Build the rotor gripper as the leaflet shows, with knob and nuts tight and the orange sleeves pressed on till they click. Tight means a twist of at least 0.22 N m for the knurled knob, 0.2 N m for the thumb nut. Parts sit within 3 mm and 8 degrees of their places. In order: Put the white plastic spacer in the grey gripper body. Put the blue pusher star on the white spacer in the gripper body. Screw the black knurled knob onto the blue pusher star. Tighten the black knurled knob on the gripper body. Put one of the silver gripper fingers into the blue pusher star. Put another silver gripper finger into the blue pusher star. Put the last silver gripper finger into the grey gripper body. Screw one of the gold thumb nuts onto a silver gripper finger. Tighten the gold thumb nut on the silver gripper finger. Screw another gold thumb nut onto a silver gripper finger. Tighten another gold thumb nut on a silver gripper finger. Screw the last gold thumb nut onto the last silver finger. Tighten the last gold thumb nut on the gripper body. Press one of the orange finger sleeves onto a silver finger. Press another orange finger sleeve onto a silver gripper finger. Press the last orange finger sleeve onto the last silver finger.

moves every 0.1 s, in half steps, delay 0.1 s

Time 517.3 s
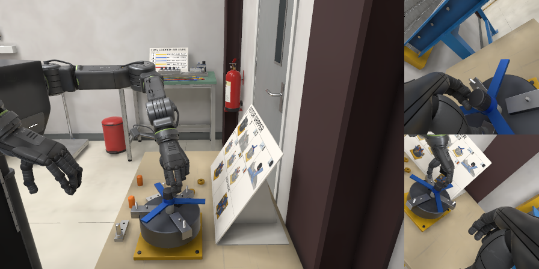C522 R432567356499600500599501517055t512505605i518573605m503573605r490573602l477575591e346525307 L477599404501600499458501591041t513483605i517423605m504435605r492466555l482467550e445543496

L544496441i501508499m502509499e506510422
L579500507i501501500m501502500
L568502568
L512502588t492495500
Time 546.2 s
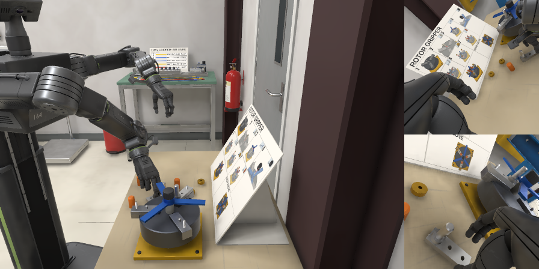C522 R458628441500600500557500418039t513513604i520564605m505565605r491534555l482533550e415537408 L460582512500600500423500564055t513495604i520427606m506427605r492466556l482467550e412537596

R496518499t500504500i500495500m500495500
Rt500504500i500495500m500495500
Rt500504500i500495500m500495500
Rt500504500i500495500m500495500
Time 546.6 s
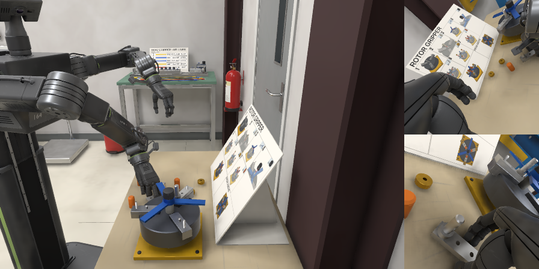C522 R458632441500600500557500418028t513518604i520558605m505559605r491534555l482533550e416540410 L460582512500600500423500564055t513495604i520427606m506427605r492466556l482467550e412537596

Rt500504500i500495500m500495500
Rt500504500i500495500m500495500
Rt499500500i500499500m500494500
Rt500505499i499497499m500498499
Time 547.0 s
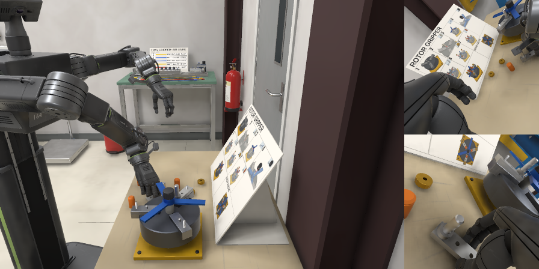C522 R458632441500600500557500418020t513521605i520553606m505553606r491534555l482533550e416540410 L460582512500600500423500564055t513495604i520427606m506427605r492466556l482467550e412537596

R499500499t501514496i499494498m500495497r500500498l500501498
Rt502522493i499491496m500492495l501500498
Rt502522493i499490497r500500498l501500498
R497494500500498500500i498489496m499490495r500500498l501500498
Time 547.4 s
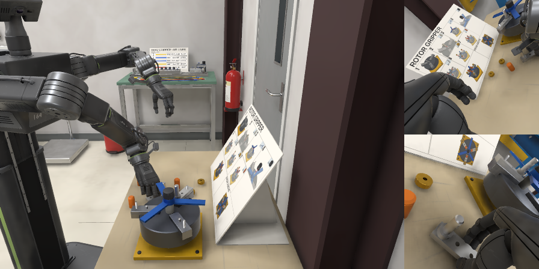C522 R458632441500600500557500418017t513522604i520552605m506552605r491534554l482533549e416540410 L460582512500600500423500564055t513495604i520427606m506427605r492466556l482467550e412537596

R497476500500496500500i498489497m499490496r500500498
R499452499500492500500r500500498l500500498
R499420499500480500500r500500498l500500498
R497398497500468500500e477418467
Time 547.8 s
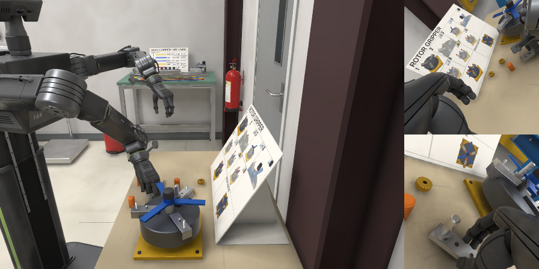C522 R458629441500600500559500419017t513522604i520552606m506552605r492534551l482533547e415537409 L460582512500600500423500564055t513495604i520427606m506427605r492466556l482467550e412537596

R497384497500458500500r500501498l500501498e468410461
R499382493500456500500e460410458
R506390483500454500500
R512404469500454500500r500501498l500501499
